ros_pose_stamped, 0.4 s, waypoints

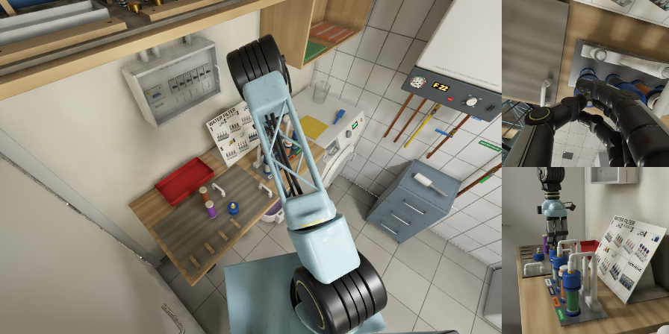R 769 -55 187, 0 0 -100, 72 -70 -1, 6, tips 0 -9 174, 30 -6 173, 0 20 179, -30 -3 173. Camera 14 189 1046, 61 -12 -78, -19 -98 0
pose: {position: {x: 0.7695, y: -0.0550, z: 0.1870}, orientation: {x: -0.922, y: -0.388, z: 0.000, w: 0.003}}
gripper: {position: 0.0057}
thumb: {thumb_x: 0.0000, thumb_y: -0.0088, thumb_z: 0.1744}
index: {index_x: 0.0303, index_y: -0.0060, index_z: 0.1728}
middle: {middle_x: 0.0000, middle_y: 0.0202, middle_z: 0.1787}
ring: {ring_x: -0.0303, ring_y: -0.0030, ring_z: 0.1727}

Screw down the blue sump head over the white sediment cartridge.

pose: {position: {x: 0.7744, y: -0.0548, z: 0.1868}, orientation: {x: -1.000, y: 0.007, z: 0.002, w: 0.000}}
gripper: {position: 0.0000}
thumb: {thumb_x: 0.0000, thumb_y: 0.0091, thumb_z: 0.1648}
index: {index_x: 0.0303, index_y: -0.0049, index_z: 0.1718}
middle: {middle_x: 0.0000, middle_y: -0.0002, middle_z: 0.1716}
ring: {ring_x: -0.0303, ring_y: -0.0031, ring_z: 0.1727}
